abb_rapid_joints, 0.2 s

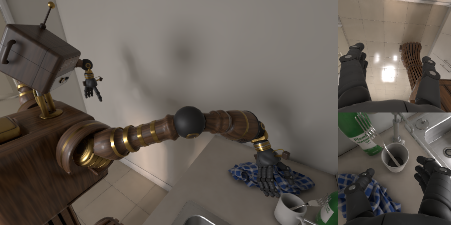R joints -45 127 61 -84 75 20, 449 -819 1029, -33 -61 -72, -88 48 0, 95, tips 0 -57 145, 23 56 146, 0 56 147, -23 56 147. L joints -3 147 114 -36 67 -76, 435 371 1141, 0 0 -100, 0 -100 0, 126, tips 0 76 145, 23 -74 147, 0 -74 147, -23 -74 147. Torso joints 673. Camera -137 -731 1569, 72 53 -45, 59 -81 -2
T_ROB_R: MoveAbsJ [-44.6,126.8,61.4,-84.4,75.0,19.7], vmax, fine, tool0;
T_ROB_R: g_MoveTo 95.3;
T_ROB_R: Set_thumb [0.0,-57.5,144.9];
T_ROB_R: Set_index [23.0,56.3,146.4];
T_ROB_R: Set_middle [0.0,55.5,146.7];
T_ROB_R: Set_ring [-23.0,56.0,147.0];
T_ROB_L: MoveAbsJ [-2.6,146.7,114.5,-36.3,67.1,-75.8], vmax, fine, tool0;
T_ROB_L: g_MoveTo 126.1;
T_ROB_L: Set_thumb [0.0,75.7,144.9];
T_ROB_L: Set_index [23.0,-74.1,146.5];
T_ROB_L: Set_middle [0.0,-74.1,146.5];
T_ROB_L: Set_ring [-23.0,-74.1,146.5];
Set_torso [673.3];

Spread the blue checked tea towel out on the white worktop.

T_ROB_R: MoveAbsJ [-40.5,128.4,63.7,-82.0,75.1,15.2], vmax, fine, tool0;
T_ROB_R: g_MoveTo 73.2;
T_ROB_R: Set_thumb [0.0,-45.5,144.9];
T_ROB_R: Set_index [23.0,44.3,146.4];
T_ROB_R: Set_middle [0.0,43.9,146.7];
T_ROB_R: Set_ring [-23.0,45.1,147.0];
T_ROB_L: MoveAbsJ [-2.5,146.7,114.5,-36.3,67.1,-75.8], vmax, fine, tool0;
